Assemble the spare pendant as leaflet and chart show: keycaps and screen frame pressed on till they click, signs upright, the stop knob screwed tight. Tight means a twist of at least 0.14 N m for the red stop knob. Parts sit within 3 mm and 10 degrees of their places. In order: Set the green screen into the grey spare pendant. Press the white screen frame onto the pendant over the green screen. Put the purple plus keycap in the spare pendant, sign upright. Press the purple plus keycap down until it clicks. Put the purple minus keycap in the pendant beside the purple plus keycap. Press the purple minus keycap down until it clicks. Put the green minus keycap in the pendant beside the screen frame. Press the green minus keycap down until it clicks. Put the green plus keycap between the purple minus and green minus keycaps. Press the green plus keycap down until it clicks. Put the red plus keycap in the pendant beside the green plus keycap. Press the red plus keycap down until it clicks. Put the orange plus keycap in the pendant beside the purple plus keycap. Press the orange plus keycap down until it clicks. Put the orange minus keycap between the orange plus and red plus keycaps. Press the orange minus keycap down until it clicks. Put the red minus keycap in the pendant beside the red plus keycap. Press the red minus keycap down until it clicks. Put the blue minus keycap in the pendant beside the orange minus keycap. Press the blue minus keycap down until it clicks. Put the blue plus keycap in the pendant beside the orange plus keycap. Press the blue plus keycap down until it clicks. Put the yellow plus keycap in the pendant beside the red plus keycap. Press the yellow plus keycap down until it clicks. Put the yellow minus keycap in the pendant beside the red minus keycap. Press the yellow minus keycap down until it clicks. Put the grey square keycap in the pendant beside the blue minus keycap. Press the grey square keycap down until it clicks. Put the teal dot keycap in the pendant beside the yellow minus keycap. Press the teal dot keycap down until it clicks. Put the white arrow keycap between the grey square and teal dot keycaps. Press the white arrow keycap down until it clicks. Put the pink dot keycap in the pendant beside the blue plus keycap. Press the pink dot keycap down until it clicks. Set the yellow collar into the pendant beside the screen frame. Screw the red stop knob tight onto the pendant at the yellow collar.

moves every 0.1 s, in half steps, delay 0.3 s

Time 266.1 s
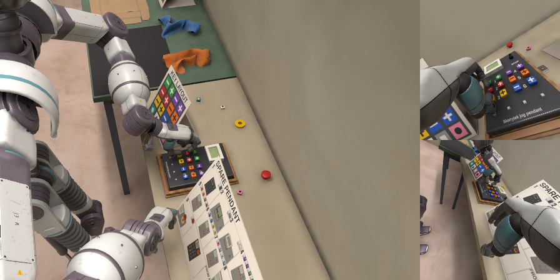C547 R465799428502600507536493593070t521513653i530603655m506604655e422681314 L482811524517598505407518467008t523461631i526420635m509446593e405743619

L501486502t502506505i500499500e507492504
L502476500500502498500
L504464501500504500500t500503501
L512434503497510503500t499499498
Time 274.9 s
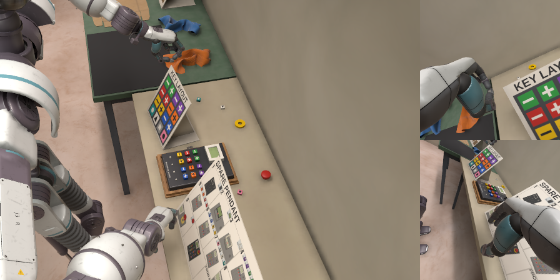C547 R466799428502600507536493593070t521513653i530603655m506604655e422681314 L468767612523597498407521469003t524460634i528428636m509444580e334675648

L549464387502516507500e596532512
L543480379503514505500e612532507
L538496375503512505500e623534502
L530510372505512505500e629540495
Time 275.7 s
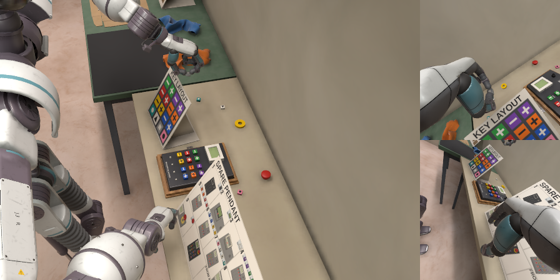C547 R466799428502600507536493593070t521513653i530603655m506604655e422681314 L486756566515599497402515489003t524460634i528428636m509444580e375688650

L489570388504496499500e610582449
L484574393503494497500e600588441
L478584400502494499500
L475586403502492499500
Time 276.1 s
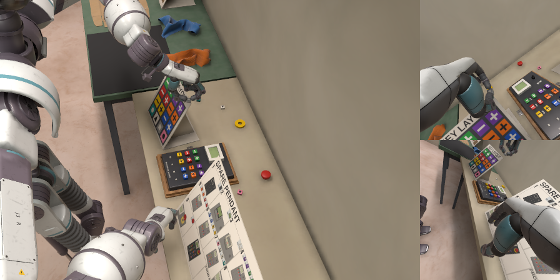C547 R466799428502600507536493593070t521513653i530603655m506604655e423681315 L486766544514599499402514489003t524460634i528428636m509444580e394698645

L472588408503490497500e561602421
L467594411503490497500e550602416
L467596417503490495500e537598417
L468594424501490496500e524594420
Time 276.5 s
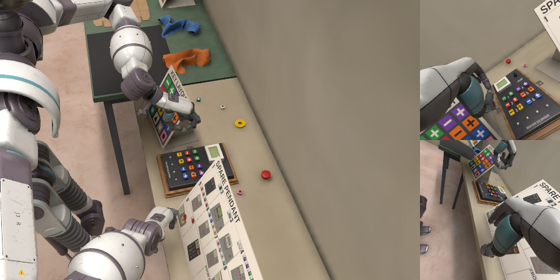C547 R466799428502600507536493593070t521513653i530603655m506604655e422681314 L481785521516599502403516483003t524460634i528428636m509444580e415723627

L473580442501490496500e513576433
L480566458501492496500e505558448
L487542476
L494522490
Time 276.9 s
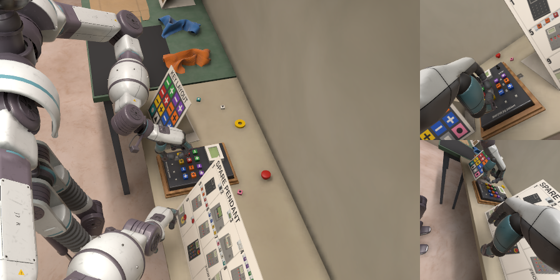C547 R466799428502600507536493593070t521513653i530603655m506604655e422681314 L475802507518598504404518477003t524460634i528428636m509444580e420738614

L498508500
hold
hold
L500500500
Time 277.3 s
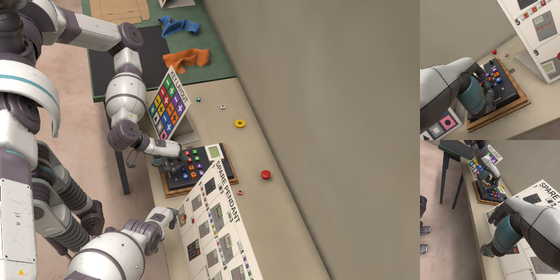C547 R466799428502600507536493593070t521513653i530603655m506604655e422681314 L473810503519598505405520475003t524460634i528428636m509444580e420746607

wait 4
L495498497500490500500
L491498494500482500500
L495502495
L502506500502494500500t503489495m500500499
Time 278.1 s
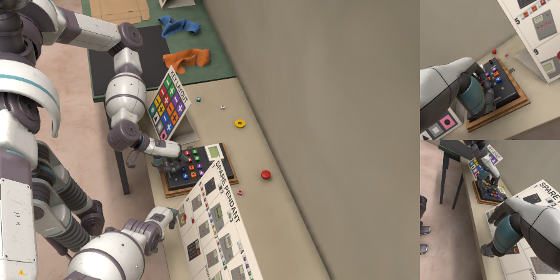C547 R466799428502600507536493593070t521513653i530603655m506604655e422681314 L473810503519598505405520474003t524460634i528428636m509444580e420747606

L507506506
L505508505
L503506505
L500506500
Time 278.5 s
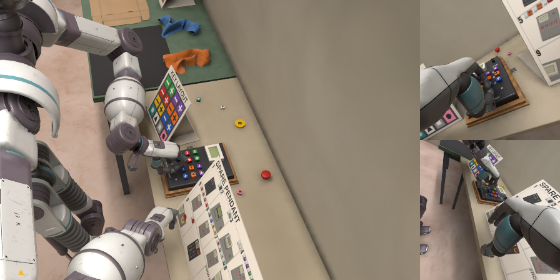C547 R466799428502600507536493593070t521513653i530603655m506604655e422681314 L472810503518598507408519467003t524460634i528428636m509444579e420750604

L500504500
L502504500
hold
hold
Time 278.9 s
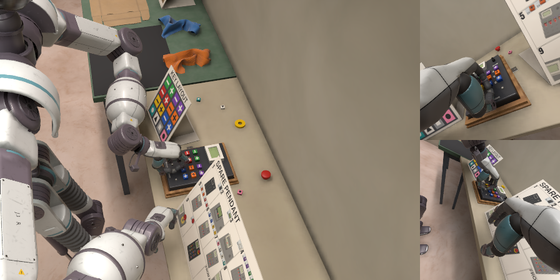C547 R466799428502600507536493593070t521513653i530603655m506604655e422681314 L473812503518598507408519467003t525460634i528428636m509444579e420750604

hold
L502500500
L503502503
hold
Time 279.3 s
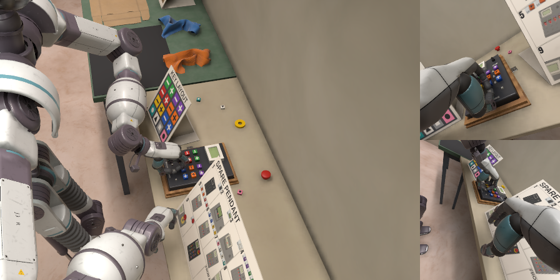C547 R466799428502600507536493593070t521513653i530603655m506604655e422681314 L473812504518598507408519467003t525460634i528428636m509444579e420750604

hold
hold
L502502500e504494501
L500502500t502491496i501507496e504494501
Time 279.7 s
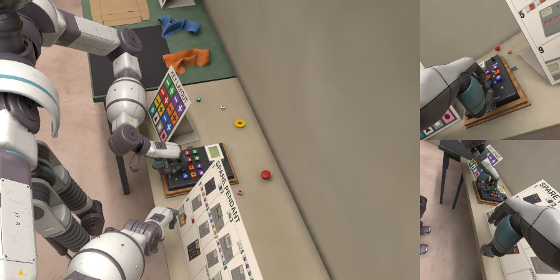C547 R466799428502600507536493593070t521513653i530603655m506604655e422681314 L473812504518598507408519467003t525460634i528428636m509444579e419750604

Lt500497499i500503499e502498500
L500504500500500500500t500501500i500499500
L500502500
L500498500t500502500i500499500
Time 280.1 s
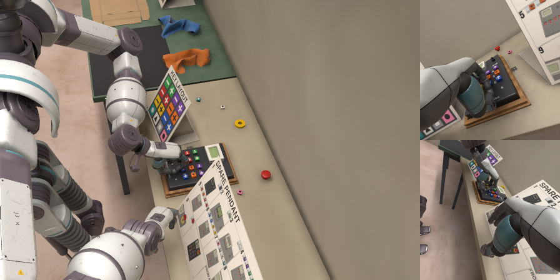C547 R466799428502600507536493593070t521513653i530603655m506604655e422681314 L473812504518598507408519467003t525460634i528428636m509444579e420749604

L500494500t500502500i500498500
L502490500t500504500i500496500
L504488501t500505500i499492500m500501506
L506488501t500503500i499494500m500502509
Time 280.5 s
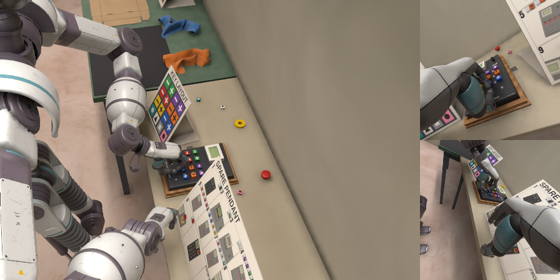C547 R466799428502600507536493593070t521513653i530603655m506604655e422681314 L473812504518598507408519467005t524461634i528427636m509444579e420749604

L513492505t500500499m500502509
L521496507t500499500m500500507
L523500508500500502500t500499500m500499505e509488504
L519502505i499500499e510490502
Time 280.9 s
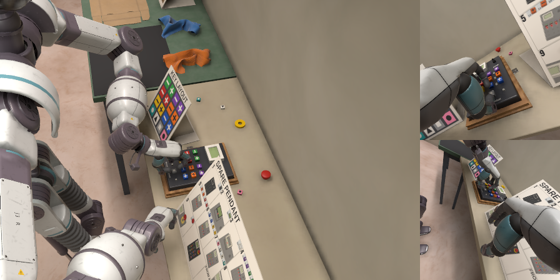C547 R466799428502600507536493593070t521513653i530603655m506604655e422681314 L474810504518598507408520467012t524465634i527420636m509446586e420748605

L512508503m500500502e504496501
L504514501
L500516500
L500520502
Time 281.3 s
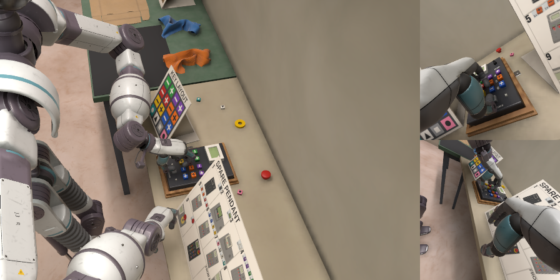C547 R466799428502600507536493593070t521513653i530603655m506604655e422681314 L478810505517598507407519467011t524464633i526420635m509446592e422747605

L501518502
hold
Lt501502503
Lt501503504
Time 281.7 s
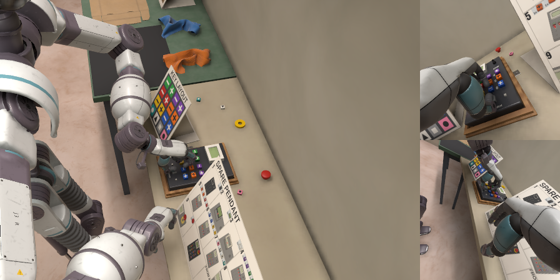C547 R465799428502600507536493593070t521513653i530603655m506604655e422681314 L478811505517598506407518467009t524462631i526420635m509446592e421747605

L503512503
L503500503t501504505
L503486503t501505505i500499500
L505476503t501505504e510490502
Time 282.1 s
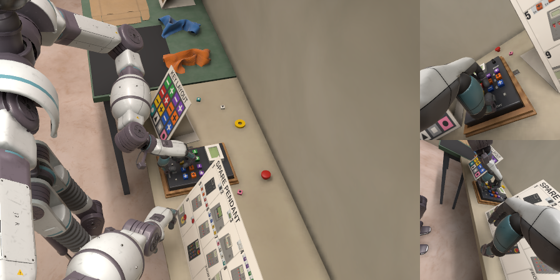C547 R465799428502600507536493593070t521513653i530603655m506604655e422681314 L478811505517598506407518467009t524462631i526420635m509446592e421747605

L508466502e514484503
L521442507498498500500t500499498e518474511
L538416514496498501500e520462517
L553398526496498501500t499498498e520446528
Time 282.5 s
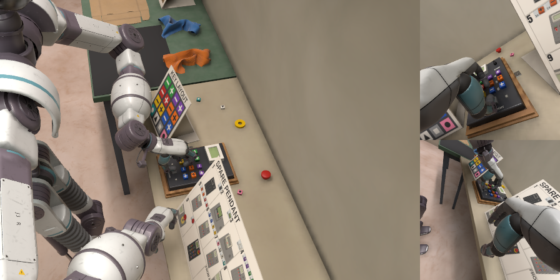C547 R466799428502600507536493593070t521513653i530603655m506604655e423681314 L479808506517598506407518467014t525467636i526419635m509446592e423746606

L561396536493498502500e515438537
L564400549491500502500e502430550
L563410561489502503500e486430563
L560416581485506500500e460422577
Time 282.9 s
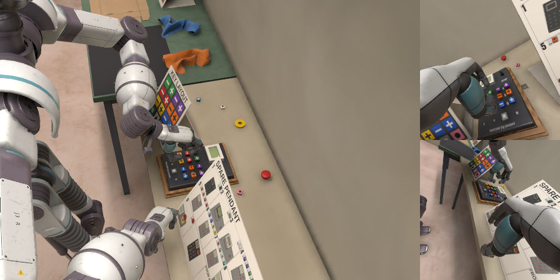C547 R466799428503600507536492593070t521513653i530603655m506604655e422681314 L487790509517598504408517465012t524465634i526419635m509446592e426736611

L552434598485508502500e435422587
L540452613483512502500e407424592
L529470623481514501500e387426589
L516490632481516501500e374432582
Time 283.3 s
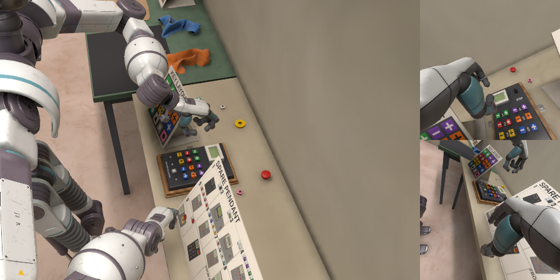C547 R466799428502600507536493593070t521513653i530603655m506604655e422681314 L499772523515599495407513466012t524465634i526419635m509446592e420720626

L509502634484516500500e374436567
L502518632484518500500e379442554
L496526631484518500500e391448541
L490540629485518500500e404456529
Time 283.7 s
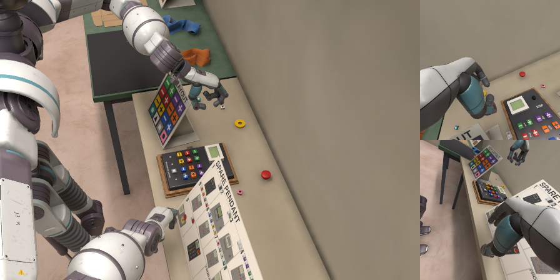C547 R466799428502600507536493593070t521513653i530603655m506604655e422681314 L505767547512598483404508475012t524465634i526419635m509446592e397706642

L487546627486518499500e420462521
L484554622488516499500e436468515
L479566616490516499500
L478566604493514496500
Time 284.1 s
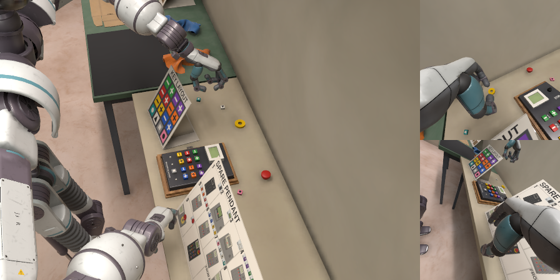C547 R466799428502600507536493593070t521513653i530603655m506604655e422681314 L504772573509596472401506487012t524465634i526419635m509446592e377696648

L477570591495512497500
L474576578497510495500
L475578568498508493500
L473580559500506494500
